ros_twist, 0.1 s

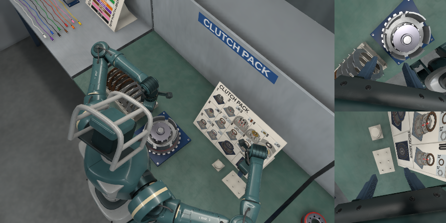R 488 -300 1022, 0 -1 -100, 100 7 0, 68. L 304 186 1065, -1 1 -100, -76 -65 0, 64. Base. Camera -36 -442 2328, 27 40 -88, 82 -58 -1

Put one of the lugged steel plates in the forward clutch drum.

right_twist: {linear: {x: 0.000, y: 0.000, z: 0.000}, angular: {x: 0.00, y: 0.00, z: 0.00}}
right_gripper: {position: 0.068}
left_twist: {linear: {x: 0.003, y: 0.080, z: 0.017}, angular: {x: -0.01, y: 0.00, z: 0.74}}
left_gripper: {position: 0.064}
cmd_vel: {linear: {x: 0.000, y: 0.000}, angular: {z: 0.00}}
